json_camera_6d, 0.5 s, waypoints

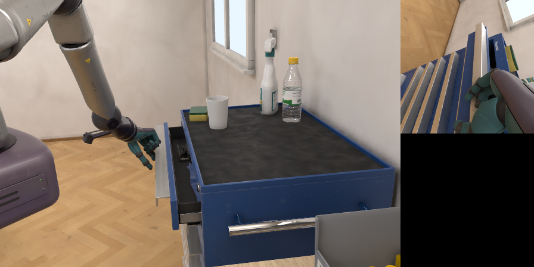R -152 85 1156, 45 83 33, 11 -42 90, 23, tips 15 20 125, 15 72 125, 7 44 74, -10 40 66, -22 39 60. Camera 445, -4 -95 -32
{"arm": {"position": [-0.152, 0.085, 1.156], "rotation": [-0.884, 0.372, 0.284, 0.111, -0.422, 0.900], "gripper": 0.023, "thumb": [0.015, 0.020, 0.125], "index": [0.015, 0.072, 0.125], "middle": [0.007, 0.044, 0.074], "ring": [-0.010, 0.040, 0.066], "little": [-0.022, 0.039, 0.060]}}

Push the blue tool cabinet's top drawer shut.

{"arm": {"position": [-0.114, 0.081, 1.160], "rotation": [-0.882, 0.372, 0.290, 0.115, -0.425, 0.898], "gripper": 0.025, "thumb": [0.015, 0.019, 0.124], "index": [0.014, 0.076, 0.125], "middle": [0.007, 0.044, 0.074], "ring": [-0.010, 0.040, 0.066], "little": [-0.022, 0.040, 0.060]}}
